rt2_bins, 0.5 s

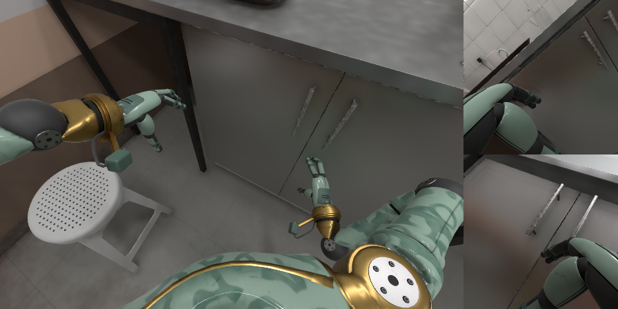R 321 -290 606, 77 -9 -64, 58 -33 74, 81, tips 13 -11 103, 18 89 104, 3 89 106. L 403 38 824, 16 -29 -94, -75 59 -30, 81, tips 13 11 103, 18 -88 105, 3 -89 105. Camera 121 -19 1121, 53 -13 -84, -24 -97 0

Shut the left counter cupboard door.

0 128 129 129 128 128 128 0 128 128 128 128 128 128 128 128 128 128 128 128 128 128 128 0 128 128 128 128 128 128 128 128 128
